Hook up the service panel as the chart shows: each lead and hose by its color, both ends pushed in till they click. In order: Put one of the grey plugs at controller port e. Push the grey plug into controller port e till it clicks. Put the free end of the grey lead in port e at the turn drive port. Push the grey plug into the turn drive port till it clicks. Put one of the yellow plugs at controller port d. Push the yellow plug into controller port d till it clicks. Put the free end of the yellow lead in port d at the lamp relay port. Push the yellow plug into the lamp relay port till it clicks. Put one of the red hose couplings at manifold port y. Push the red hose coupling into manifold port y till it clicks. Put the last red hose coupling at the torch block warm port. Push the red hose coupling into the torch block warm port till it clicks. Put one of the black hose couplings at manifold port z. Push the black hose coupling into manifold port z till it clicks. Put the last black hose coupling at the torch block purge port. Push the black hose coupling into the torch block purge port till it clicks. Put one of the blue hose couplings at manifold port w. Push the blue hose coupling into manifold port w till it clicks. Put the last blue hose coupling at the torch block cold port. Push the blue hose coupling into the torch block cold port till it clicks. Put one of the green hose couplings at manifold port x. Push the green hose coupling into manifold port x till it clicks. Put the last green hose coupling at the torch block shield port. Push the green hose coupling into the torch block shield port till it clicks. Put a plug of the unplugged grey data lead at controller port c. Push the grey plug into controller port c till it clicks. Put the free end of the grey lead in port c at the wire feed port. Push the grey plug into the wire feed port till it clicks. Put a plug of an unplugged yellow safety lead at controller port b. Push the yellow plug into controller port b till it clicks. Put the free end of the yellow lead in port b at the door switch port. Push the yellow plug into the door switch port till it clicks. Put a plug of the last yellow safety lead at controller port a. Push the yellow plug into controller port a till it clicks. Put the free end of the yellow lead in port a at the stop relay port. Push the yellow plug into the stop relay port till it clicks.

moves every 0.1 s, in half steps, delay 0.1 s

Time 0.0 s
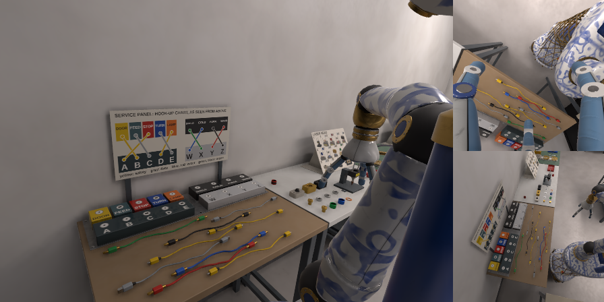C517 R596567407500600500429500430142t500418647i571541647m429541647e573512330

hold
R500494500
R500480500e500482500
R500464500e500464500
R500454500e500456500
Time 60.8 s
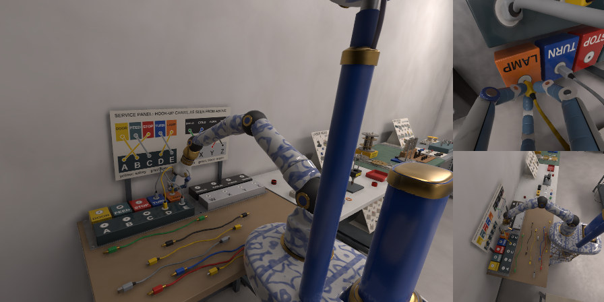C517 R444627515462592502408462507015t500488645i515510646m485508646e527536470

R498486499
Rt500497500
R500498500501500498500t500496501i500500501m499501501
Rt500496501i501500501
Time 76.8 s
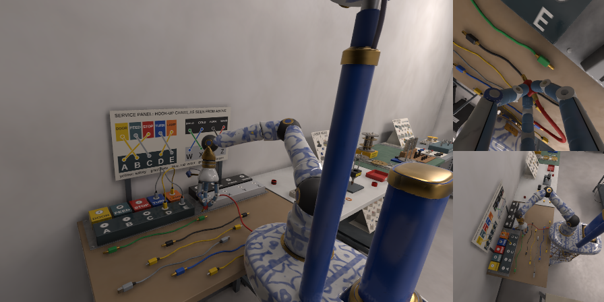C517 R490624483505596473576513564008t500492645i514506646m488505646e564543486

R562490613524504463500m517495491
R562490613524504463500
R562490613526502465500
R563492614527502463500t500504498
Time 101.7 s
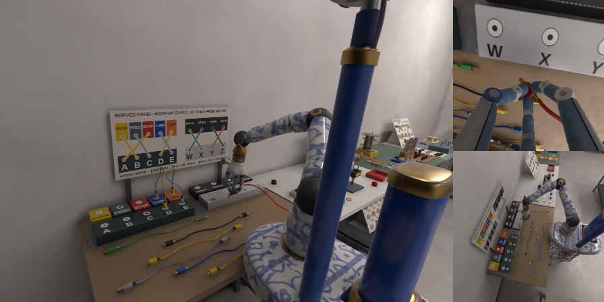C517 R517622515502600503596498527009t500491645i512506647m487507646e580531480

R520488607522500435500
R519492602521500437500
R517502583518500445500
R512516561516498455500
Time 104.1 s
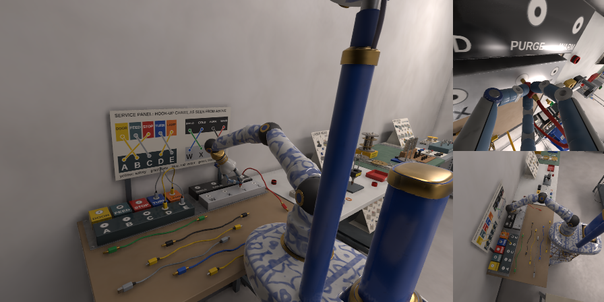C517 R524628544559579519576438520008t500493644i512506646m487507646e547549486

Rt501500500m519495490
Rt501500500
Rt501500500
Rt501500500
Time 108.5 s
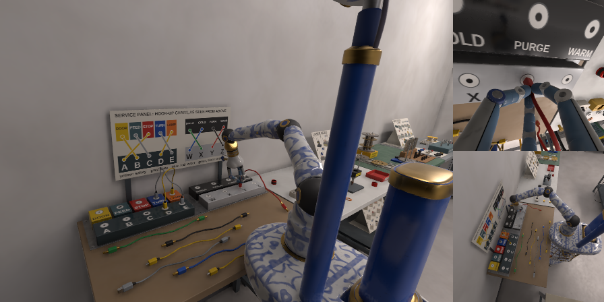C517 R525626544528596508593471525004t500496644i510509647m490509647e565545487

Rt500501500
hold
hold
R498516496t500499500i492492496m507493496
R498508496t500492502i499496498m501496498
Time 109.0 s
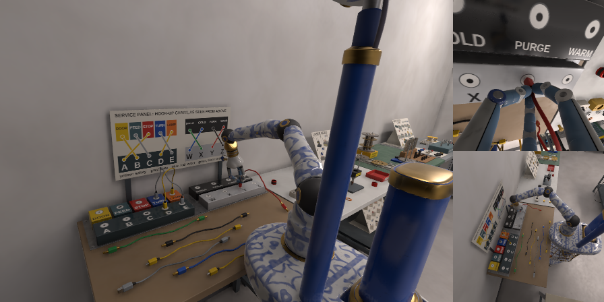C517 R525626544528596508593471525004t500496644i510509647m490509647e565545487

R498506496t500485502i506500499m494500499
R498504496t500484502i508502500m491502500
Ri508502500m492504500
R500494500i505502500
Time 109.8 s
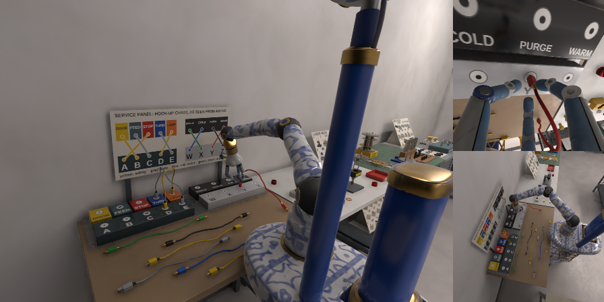C517 R522620542526596506593473525027t500478647i519511647m481511646e565542486

R494438458
R515442438
R540450418
R555460407
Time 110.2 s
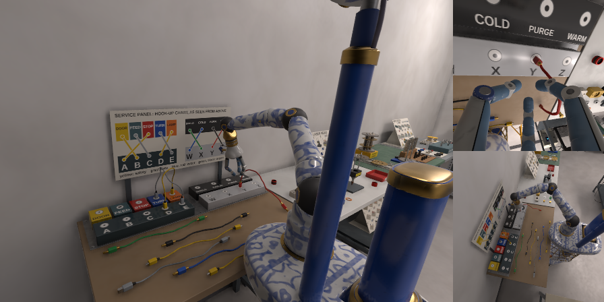C517 R524608529526596507593473525027t500478647i518511647m481511647e572529479

R563464398e571428437
R566464395e569430426
R566464397e558432416
R567466396e552434405
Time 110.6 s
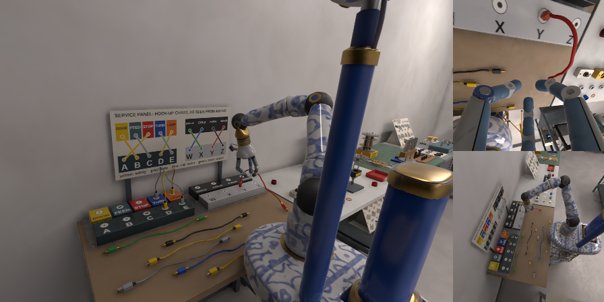C517 R538600507526596508593473525027t500478647i518511647m481511647e586512462

R566468397e546440396
R566470397e542448386
R563476405e544464395
R558482413e555486414
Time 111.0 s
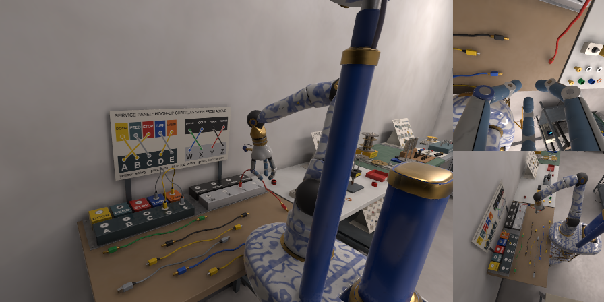C517 R551594485526596508593473525027t500479647i518511647m481511647e596501438

R545486436498502499500e554502445
R529490460e541508472
R515496481e519504489
hold
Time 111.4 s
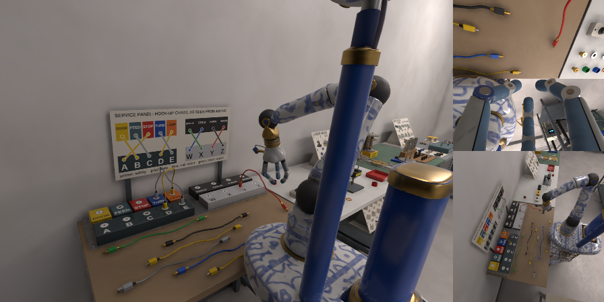C517 R558592475526596508593473525027t500479647i518511647m481511647e605502429

R500500500
hold
R499500502
R496500514508502503500
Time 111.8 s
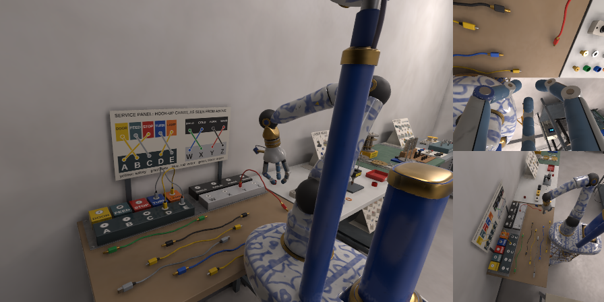C517 R558592475527596507593473525027t500479647i518511647m481511647e604501429

R489498531517504507500
R479496553527506513500
R468492573538506518500e489492488
R457484582545506523500e488490482
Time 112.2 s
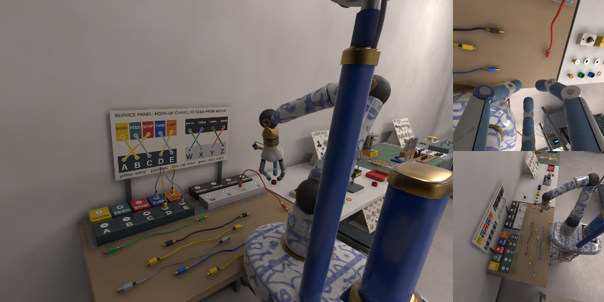C517 R554591487519595524596477516027t500479647i518511647m481511647e603500428

R449474584546504528500e489492483
R443468578544502532500e493494486
R439464570542498535500e493494486
R434458559538494537500e496494485
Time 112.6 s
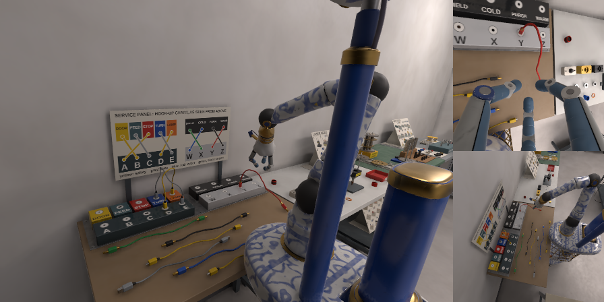C517 R541584505500585553599495509027t500479647i518511647m481511647e600499425

R431454550533492537500e493494486
R430454537529488536500e493496488
R426452528525484538500e495496489
R425454512521480538500
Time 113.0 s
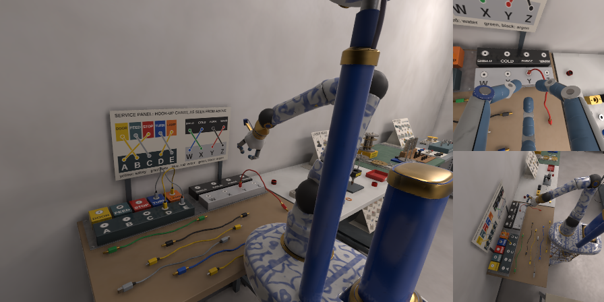C517 R525574514474569568597518518027t500479647i518511647m481511647e598497423

R422456498514476536500
R416462478506468535500
R409464456499460538500e535520523
R406464432493452539500e553534543
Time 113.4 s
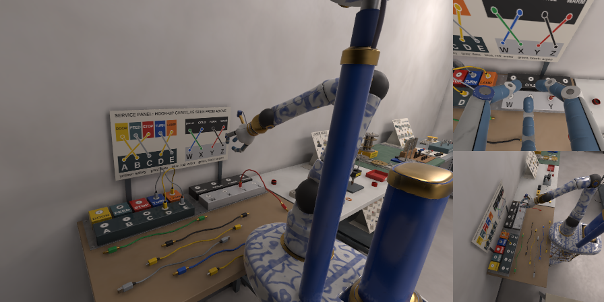C517 R506566509443555562582541540027t500479647i518511647m481511647e601499425

R408462415490446537500e585568585
R419456402488444535500e605614630
R433456398485444533500e592648650
R451464400484448528500
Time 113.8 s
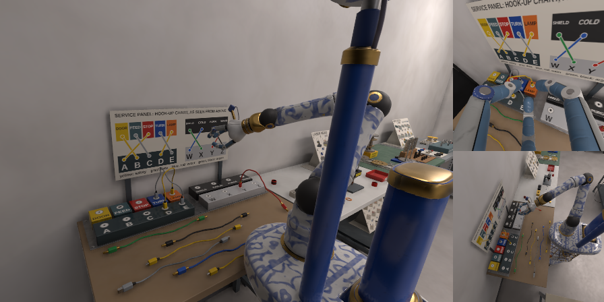C517 R487556489413540530549562561027t500479647i518511647m481511647e619519448

R466476407485454519500
R486494421486462507500
R499510430484466499500
R510520435482470491500
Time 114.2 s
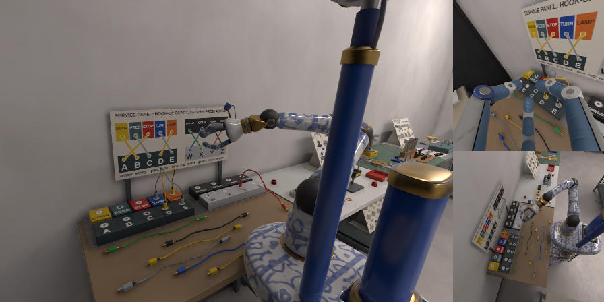C517 R483554470406535500527572564027t500479647i518511647m481511647e622545468

R517528439482474483500
R523534443486476478500
R529538445485476476500
R538542451484478470500
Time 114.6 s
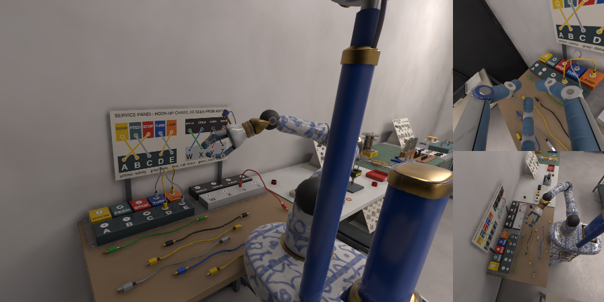C517 R488561458414547480527575560027t500479647i518511647m481511647e620555474

R544546455484480466500
R550548461488484463500
R555548467489486462500
R560546475491490460500
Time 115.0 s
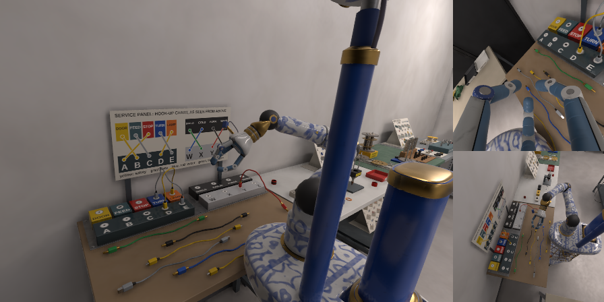C517 R499572449431564465540573556027t500479647i518511647m481511647e620556474

R557542483492494461500e503474488
R545530489495496468500e502474489
R531518494497496479500e499482494
R516510498
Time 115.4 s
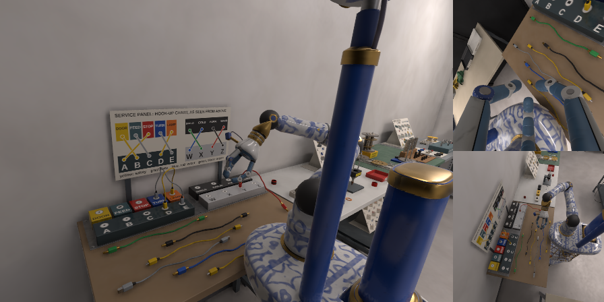C517 R509579446448576461553565554027t500479647i518511647m481511647e621552472

R506504499501498496500
hold
hold
R483498489
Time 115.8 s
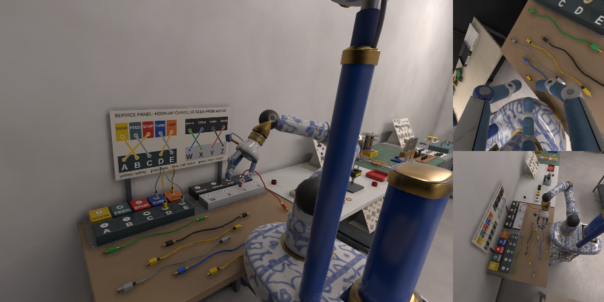C517 R510580446449577460554564555027t500479647i518511647m481511647e620551472

R465498477
R440498460
R428496449
R438496456
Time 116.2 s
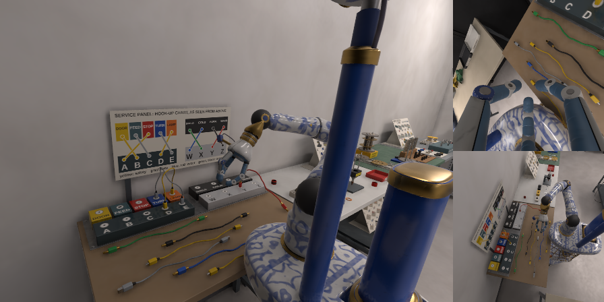C517 R498580438450577460554563555027t500479647i518511647m481511647e609543477

R456496468
R478496483
hold
hold
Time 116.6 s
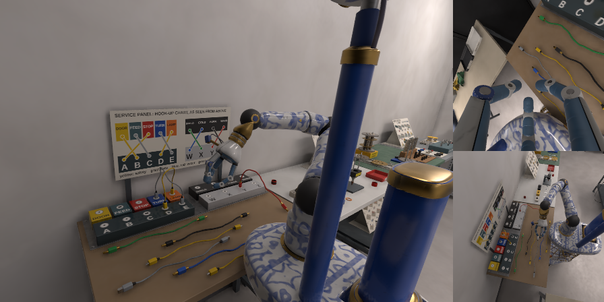C517 R492579434450577460554564555027t500479647i518511647m481511647e602539478

hold
R492500509501506503500
R481496518503512507500
R467490531505522511500
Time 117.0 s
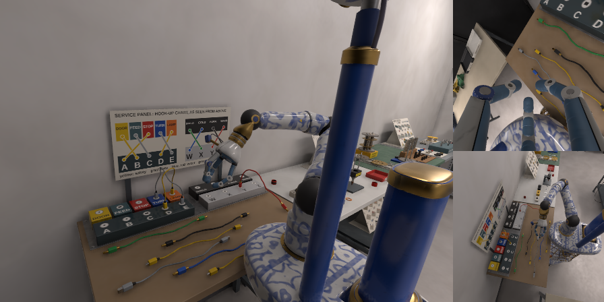C517 R490579436446576463555565553027t500479647i518511647m481511647e603538477

R457484543506528516500e509462472
R451476549504532522500
R449468548504532527500
R451458544503530528500
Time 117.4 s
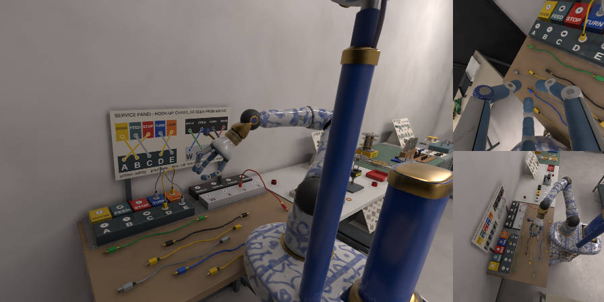C517 R479573446429568479555571543027t500479647i518511647m481511647e604530471

R453454541502528530500
R458450534501522532500
R461446529499518533500
R466440523497516534500
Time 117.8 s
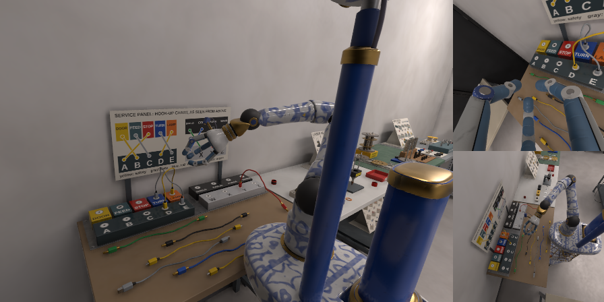C517 R469562454414550493545582535027t500479647i518511647m481511647e604521464

R471440514495510533500
R474438502494504534500
R481436489494498534500
R487428465490486537500
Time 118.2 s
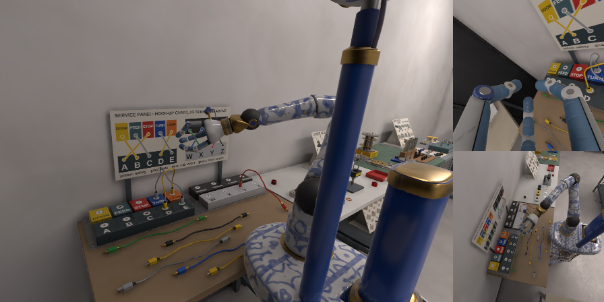C517 R464548455404528494525592530027t500479647i518511647m481511647e604516458

R493422442488474540500
R507414425487462542500
R521408411487456544500
R536408413487452544500e441698624
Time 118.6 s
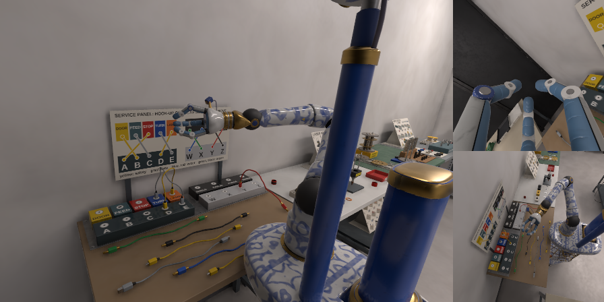C517 R465529438405497469490597523027t500479647i518511647m481511647e603538477

R547416418487452542500e404710604
R552436429489456534500e389696573
R552460441493460524500e385664539
R548484446498464513500e398628516
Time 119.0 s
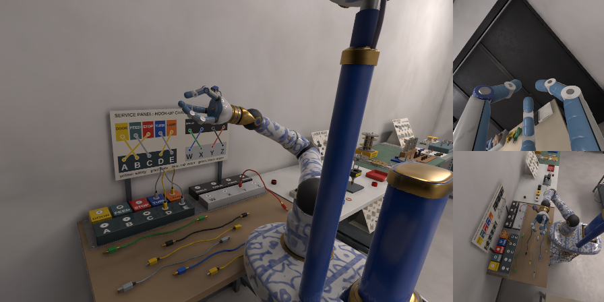C517 R476514422423473442462592509027t500479647i518511647m481511647e583575492

R543504450505466503500e418590503
R541518453509466497500e439560498
R540528455510468492500e457538496
R541534457512468489500e471526497
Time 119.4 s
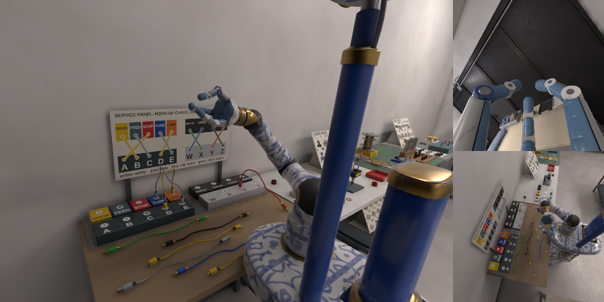C517 R485517412438477425462592504027t500479647i518511647m481511647e571588492

R544542460516468487500
R542550466519472482500
R542558470522474478500
R542562477524476475500
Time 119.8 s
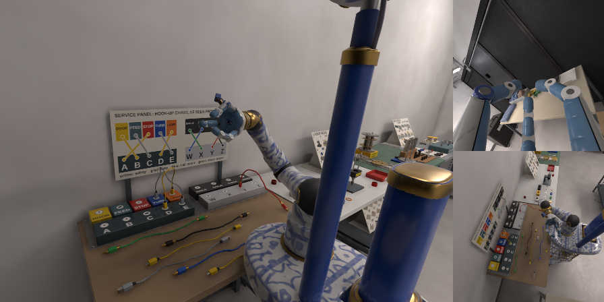C517 R495528403452495412473596509027t500479647i518511647m481511647e568591492

R539566485525478473500
R537566491525482473500
R531562497525486473500
R522548500519490479500
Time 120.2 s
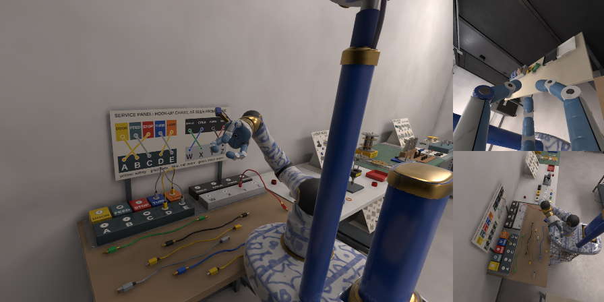C517 R503543401466519408490597524027t500479647i518511647m481511647e570590492

R512530503513494487500
R506514502507498493500
R503504499
hold
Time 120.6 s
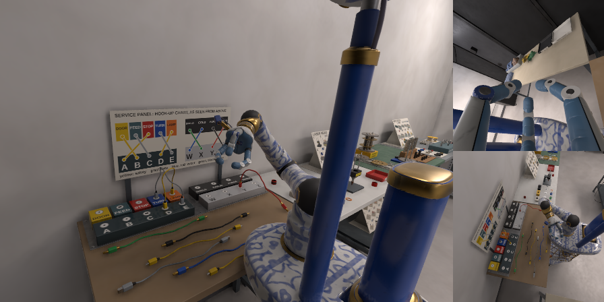C517 R505548401469526409496596529027t500479647i518511647m481511647e571588492

hold
R496494514506498502500t500498500i502501500m498501500
R489490531511496502500
R476490558515492503500m499501500
R466494583519492503500
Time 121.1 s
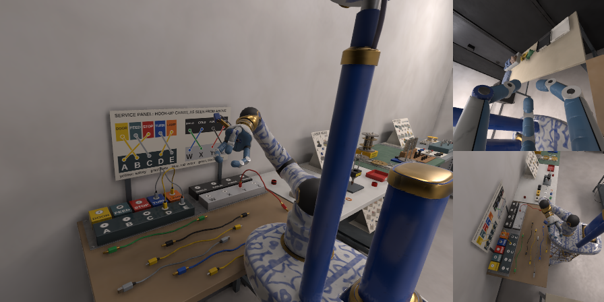C517 R503547406471531409494594534030t500477647i520512647m480511647e569585493

R471506601523490506500
R489520606526488505500
R519532604527488503500e525478502
R546540600528486504500e564464502
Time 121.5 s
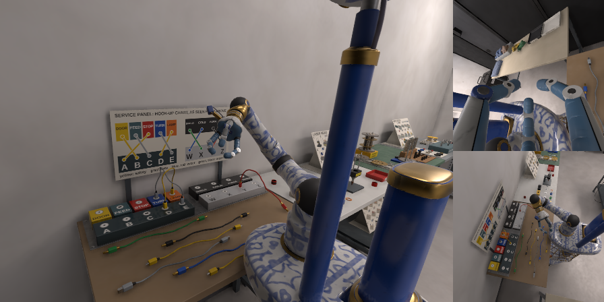C517 R499550428477544413488587548031t500477647i520512647m480512647e569582493

R564546598530482506500e580460498
R572550598531480504500
R573550597529480503500e589438485
R573550597529478503500e599414477
